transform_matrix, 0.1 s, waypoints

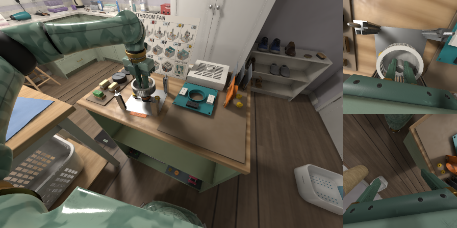R 418 -359 1114, 0 0 -100, 50 87 0, 110. L 562 242 948, 0 0 -100, -16 -99 0, 19. Base. Head 14 51. Camera 185 19 1264, 61 16 -78, 25 -97 0
right matrix: -0.867 0.499 0.001 0.418 0.499 0.867 -0.002 -0.359 -0.002 -0.002 -1.000 1.114; gripper: 0.110
left matrix: 0.988 -0.158 0.000 0.562 -0.158 -0.988 0.000 0.242 0.000 0.000 -1.000 0.948; gripper: 0.019
base: 0.000 0.000 0.000
head: 0.249 0.887

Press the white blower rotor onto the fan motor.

right matrix: -0.867 0.499 0.001 0.419 0.499 0.867 -0.002 -0.359 -0.002 -0.002 -1.000 1.113
left matrix: 0.994 -0.110 0.000 0.562 -0.110 -0.994 0.001 0.242 0.000 -0.001 -1.000 0.946; gripper: 0.000
